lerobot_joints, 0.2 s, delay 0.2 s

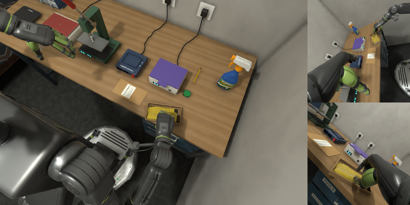R joints -32 27 35 139 67 -53 -23, 346 -309 835, 45 17 -87, 82 30 49, 10, tips 15 29 124, 16 64 125, 6 43 74, -10 40 66, -22 39 59. L joints 112 61 -68 133 -68 76 -155, 302 128 1079, 1 -1 -100, -57 82 -2, 96, tips 15 12 123, 21 -106 124, 4 -106 125, -13 -107 122, -28 -104 102. Torso joints 329. Camera 143 -374 1545, 33 18 -93, 48 -88 0
{"right_j1.pos": -31.9, "right_j2.pos": 26.8, "right_j3.pos": 35.5, "right_j4.pos": 138.6, "right_j5.pos": 67.0, "right_j6.pos": -53.5, "right_j7.pos": -23.3, "right_grip.pos": 10, "right_thumb_x.pos": 15.2, "right_thumb_y.pos": 29.2, "right_thumb_z.pos": 124.0, "right_index_x.pos": 15.5, "right_index_y.pos": 64.2, "right_index_z.pos": 125.0, "right_middle_x.pos": 6.1, "right_middle_y.pos": 43.5, "right_middle_z.pos": 74.1, "right_ring_x.pos": -9.9, "right_ring_y.pos": 40.0, "right_ring_z.pos": 66.4, "right_little_x.pos": -21.5, "right_little_y.pos": 39.3, "right_little_z.pos": 59.5, "left_j1.pos": 112.0, "left_j2.pos": 61.2, "left_j3.pos": -68.1, "left_j4.pos": 132.8, "left_j5.pos": -68.4, "left_j6.pos": 76.3, "left_j7.pos": -155.3, "left_grip.pos": 100, "left_thumb_x.pos": 15.0, "left_thumb_y.pos": 12.0, "left_thumb_z.pos": 123.1, "left_index_x.pos": 21.1, "left_index_y.pos": -105.7, "left_index_z.pos": 124.2, "left_middle_x.pos": 4.0, "left_middle_y.pos": -106.2, "left_middle_z.pos": 125.3, "left_ring_x.pos": -12.5, "left_ring_y.pos": -106.9, "left_ring_z.pos": 121.5, "left_little_x.pos": -28.2, "left_little_y.pos": -104.4, "left_little_z.pos": 102.2, "t1.pos": 329.4}

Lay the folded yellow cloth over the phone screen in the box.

{"right_j1.pos": -32.7, "right_j2.pos": 27.3, "right_j3.pos": 37.7, "right_j4.pos": 139.8, "right_j5.pos": 68.5, "right_j6.pos": -54.4, "right_j7.pos": -22.4, "right_grip.pos": 10, "right_thumb_x.pos": 14.5, "right_thumb_y.pos": 28.9, "right_thumb_z.pos": 124.0, "right_index_x.pos": 14.6, "right_index_y.pos": 64.7, "right_index_z.pos": 125.0, "right_middle_x.pos": 5.7, "right_middle_y.pos": 43.7, "right_middle_z.pos": 73.9, "right_ring_x.pos": -9.9, "right_ring_y.pos": 40.1, "right_ring_z.pos": 65.9, "right_little_x.pos": -21.6, "right_little_y.pos": 39.4, "right_little_z.pos": 59.5, "left_j1.pos": 112.0, "left_j2.pos": 61.2, "left_j3.pos": -68.1, "left_j4.pos": 132.8, "left_j5.pos": -68.4, "left_j6.pos": 76.3, "left_j7.pos": -155.3, "left_grip.pos": 100, "left_thumb_x.pos": 15.0, "left_thumb_y.pos": 12.0, "left_thumb_z.pos": 123.1, "left_index_x.pos": 21.1, "left_index_y.pos": -105.6, "left_index_z.pos": 124.2, "left_middle_x.pos": 4.0, "left_middle_y.pos": -106.2, "left_middle_z.pos": 125.3, "left_ring_x.pos": -12.6, "left_ring_y.pos": -106.9, "left_ring_z.pos": 121.5, "left_little_x.pos": -28.2, "left_little_y.pos": -104.4, "left_little_z.pos": 102.2, "t1.pos": 329.4}
